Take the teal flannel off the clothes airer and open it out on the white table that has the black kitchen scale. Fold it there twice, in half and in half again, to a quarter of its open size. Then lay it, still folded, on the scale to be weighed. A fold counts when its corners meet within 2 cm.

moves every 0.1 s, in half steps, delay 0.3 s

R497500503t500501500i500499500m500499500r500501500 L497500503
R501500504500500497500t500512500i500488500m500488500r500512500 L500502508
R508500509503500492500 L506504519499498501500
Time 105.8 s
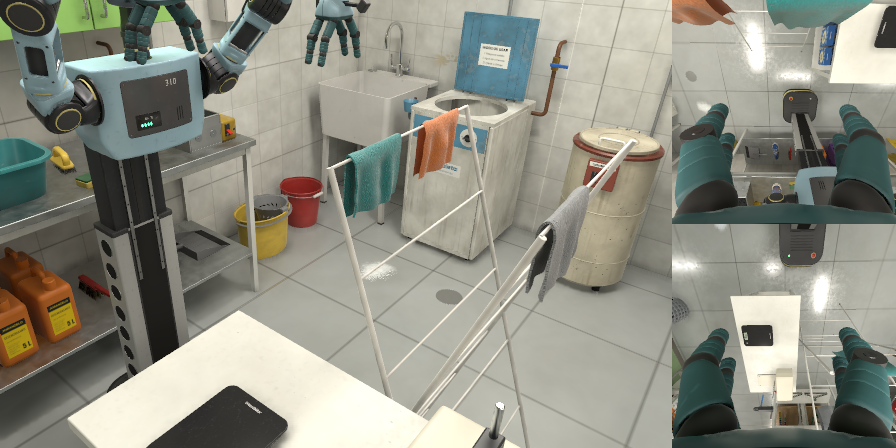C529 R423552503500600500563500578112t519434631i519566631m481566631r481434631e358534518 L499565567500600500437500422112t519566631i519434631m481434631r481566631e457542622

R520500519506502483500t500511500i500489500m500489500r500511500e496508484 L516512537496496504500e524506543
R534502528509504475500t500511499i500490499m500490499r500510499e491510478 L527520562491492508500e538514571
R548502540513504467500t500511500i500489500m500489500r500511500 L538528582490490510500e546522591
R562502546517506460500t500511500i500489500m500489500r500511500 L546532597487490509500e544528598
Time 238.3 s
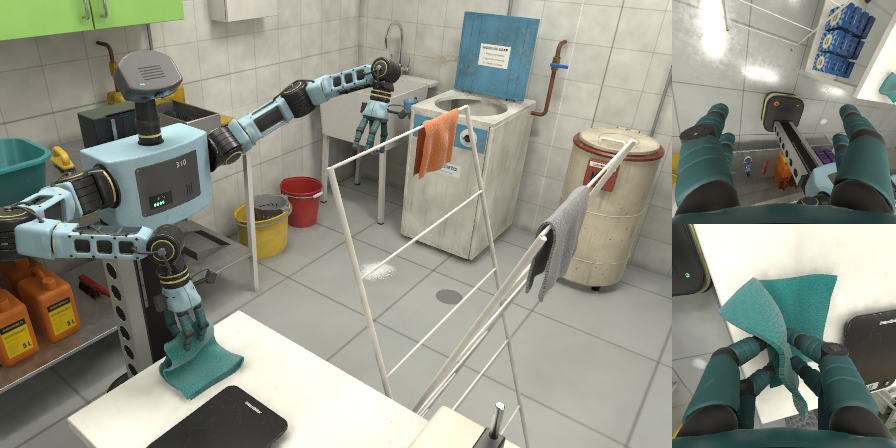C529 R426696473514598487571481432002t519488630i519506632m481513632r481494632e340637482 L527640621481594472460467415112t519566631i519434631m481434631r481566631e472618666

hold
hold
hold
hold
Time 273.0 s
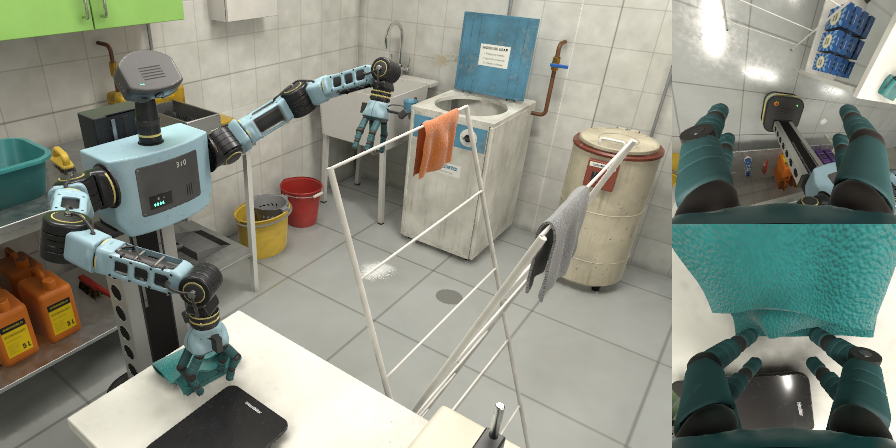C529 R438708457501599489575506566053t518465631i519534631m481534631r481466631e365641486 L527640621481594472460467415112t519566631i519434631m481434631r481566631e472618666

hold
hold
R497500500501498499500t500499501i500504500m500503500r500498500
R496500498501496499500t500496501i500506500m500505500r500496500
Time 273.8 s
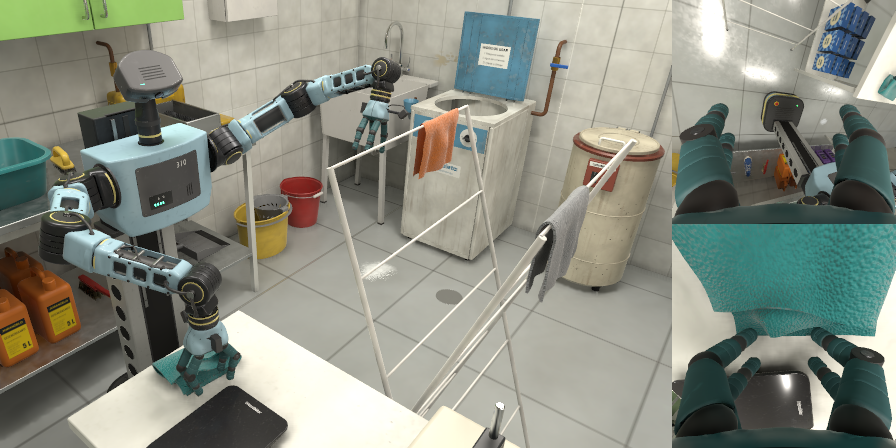C529 R438708457502599490574506567058t519463632i519537631m481537631r481463631e364641485 L527640621481594472460467415112t519566631i519434631m481434631r481566631e472618666

R494500497t500498500
R493500495500496497500t500498500i500508500m500504500r500496500
R493500495501496499500r500497500
R495500494501496499500
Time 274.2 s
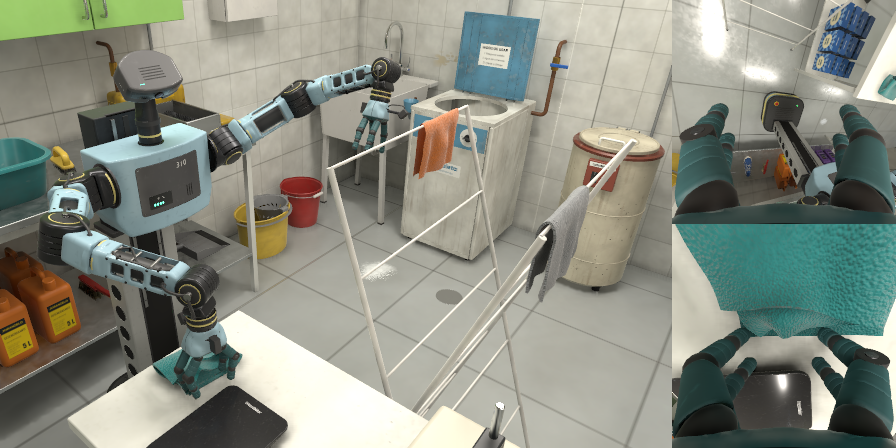C529 R437708456503600491572504569072t519456632i519544631m481541631r481459631e364641485 L527640621481594472460467415112t519566631i519434631m481434631r481566631e472618666

Ri500502500
Rm500501500
Ri500499500
Ri500498500
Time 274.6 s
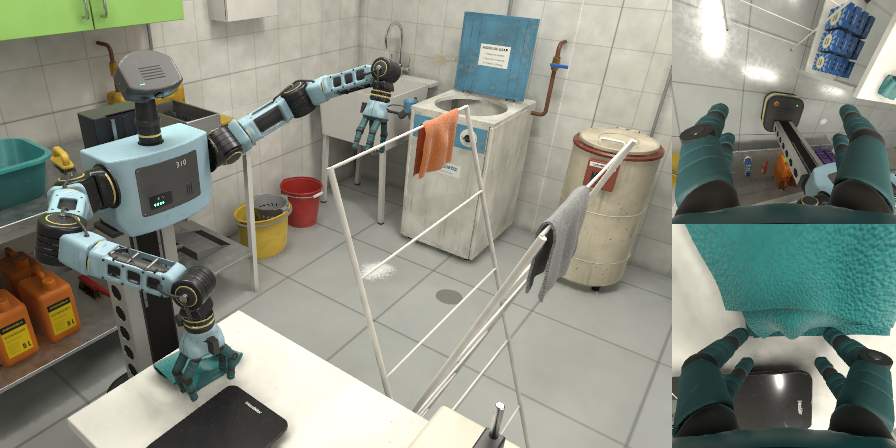C529 R437708455504600491570503571078t519455632i519549631m481544631r481456631e363642485 L527640621481594472460467415112t519566631i519434631m481434631r481566631e472618666

Ri500497500
Ri500496500
R497494500t500499500i500497500m500502500r500498500
R497484500
R499472499i500498500
R501462499
R496460493
R488464484
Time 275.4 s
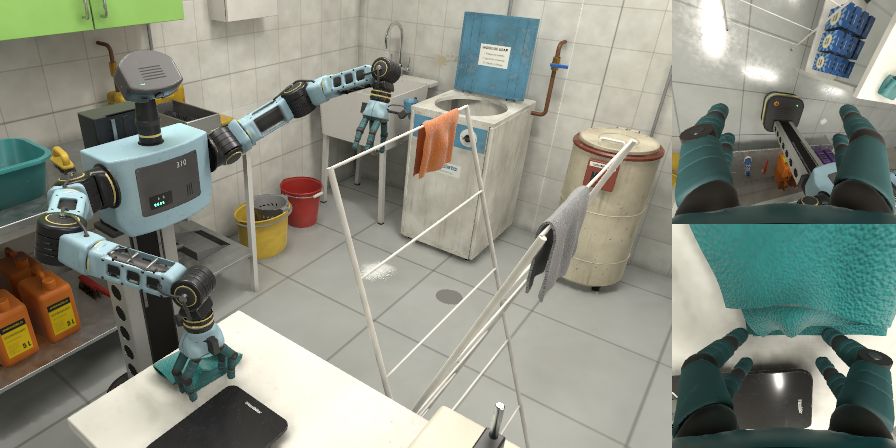C529 R437707455504600491570503571076t519454632i519547631m481545631r481455631e362641485 L527640621481594472460467415112t519566631i519434631m481434631r481566631e472618666

R475474476
R463484475
R455496481
R454506488
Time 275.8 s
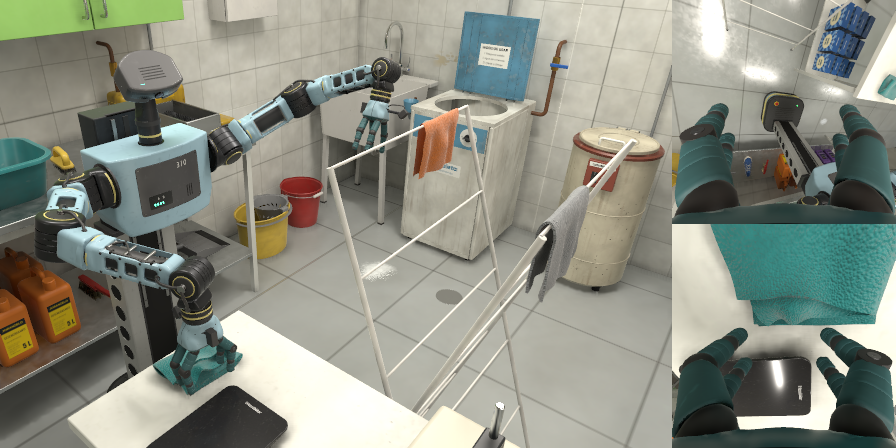C529 R437701454504600491570503571075t519454632i519546631m481546631r481454631e362639485 L527640621481594472460467415112t519566631i519434631m481434631r481566631e472618666

R462516494
R476522495
R486524497
R493522495e506504500
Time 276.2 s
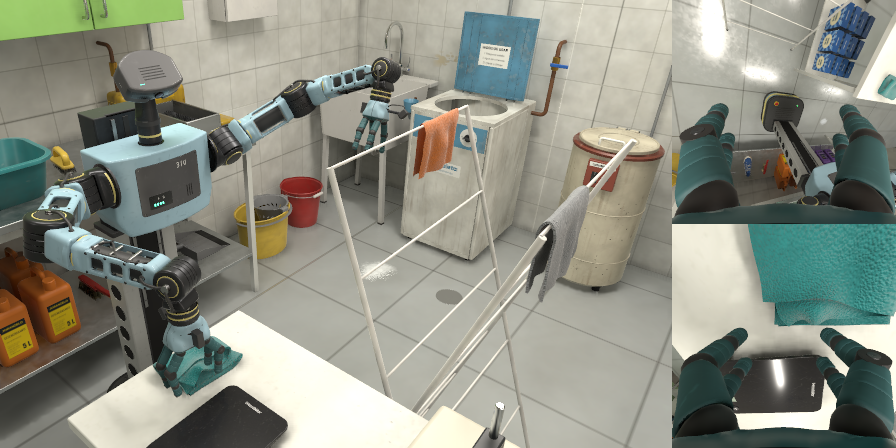C529 R430700450504600491570503571075t519454632i519546631m481546631r481454631e357639484 L527640621481594472460467415112t519566631i519434631m481434631r481566631e472618666

R494520497
R494518497
R494518497
R494514497
